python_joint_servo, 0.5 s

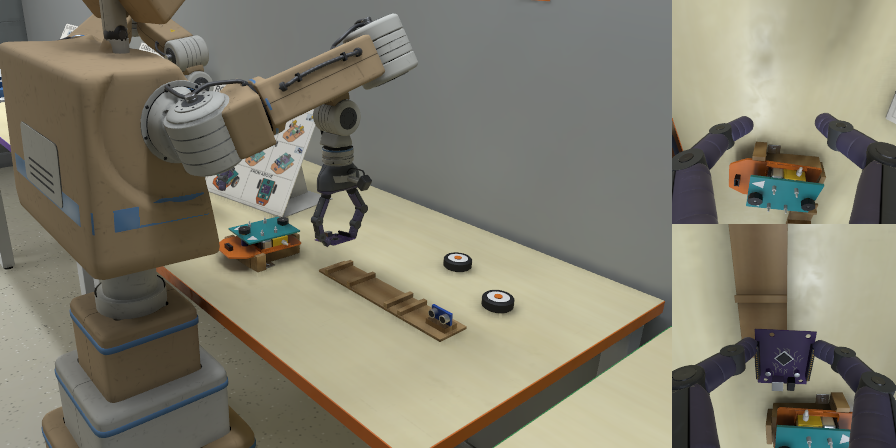R joints 114 13 -114 106 -69 14 2, 372 -156 104, 1 -5 -100, -100 3 -1, 46, tips 0 -31 145, 0 32 146. L joints 122 42 -124 135 -57 5 9, 299 236 105, 2 -14 -99, 98 18 0, 54, tips 0 36 146, 0 -35 146. Torso joints 423. Base. Camera -373 -1062 613, 58 72 -38, 78 -63 1
right.servo_j([1.984, 0.233, -1.994, 1.847, -1.209, 0.244, 0.042])
right.gripper.move(0.046)
right.move_thumb(0.000, -0.031, 0.145)
right.move_index(0.000, 0.032, 0.146)
left.servo_j([2.138, 0.725, -2.166, 2.360, -1.003, 0.091, 0.165])
left.gripper.move(0.054)
left.move_thumb(0.000, 0.036, 0.146)
left.move_index(0.000, -0.035, 0.146)
torso.move(0.423)
base.move(0.000, 0.000, 0.000)

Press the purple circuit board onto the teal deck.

right.servo_j([1.936, -0.047, -1.858, 1.729, -1.164, 0.250, 0.283])
right.gripper.move(0.032)
right.move_thumb(0.000, 0.002, 0.133)
right.move_index(0.000, -0.016, 0.123)
left.servo_j([2.139, 0.726, -2.166, 2.361, -1.003, 0.091, 0.165])
left.gripper.move(0.055)
left.move_thumb(0.000, 0.035, 0.146)
